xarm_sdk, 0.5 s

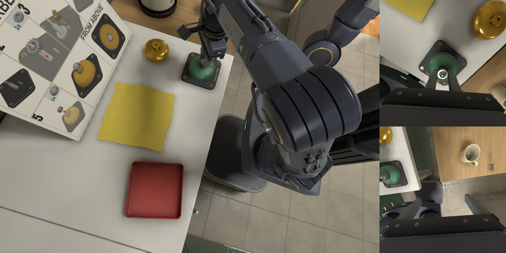R 354 -271 197, 0 0 -100, 0 -100 0, 110. L 415 -24 69, 0 -1 -100, 60 -80 1, 25. Base. Camera 384 379 598, 0 -31 -95, -93 -34 11
right.set_servo_cartesian([353.9, -271.2, 196.6, -179.9, 0.1, 0.0])
right.set_gripper_position(850)
left.set_servo_cartesian([415.5, -24.3, 69.5, 179.6, 0.0, 36.8])
left.set_gripper_position(192)
base.move(0.0, 0.0, 0.0)

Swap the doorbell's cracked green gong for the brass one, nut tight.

right.set_servo_cartesian([354.0, -271.0, 196.6, -179.9, 0.1, 0.0])
left.set_servo_cartesian([416.4, -24.2, 69.4, 180.0, -0.1, 100.8])
left.set_gripper_position(4)
base.move(-0.2, 0.0, 0.0)
